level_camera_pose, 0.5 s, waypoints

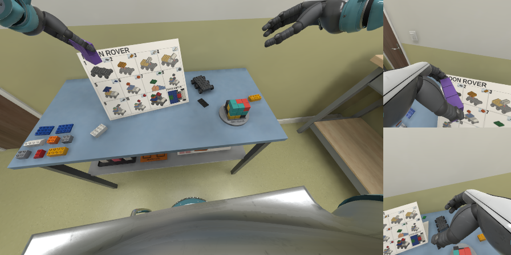R 208 147 395, -77 61 20, 25 0 97, 68, tips 15 5 125, 21 88 126, 4 88 126. L -338 184 429, 33 81 48, 83 -1 -56, 78, tips 15 0 125, 21 -93 126, 3 -94 125. Base. Camera 527, 0 83 55, 100 0 0
R552537349423561520525500597068t500500500i500500500m500500500 L415546357533581548583499444078t500500500i500500500m500500500 B500500500

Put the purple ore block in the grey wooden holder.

R552537349423560520525500597068 L416546357533581548583500444064t500483500i500511501m500506500 B471366527
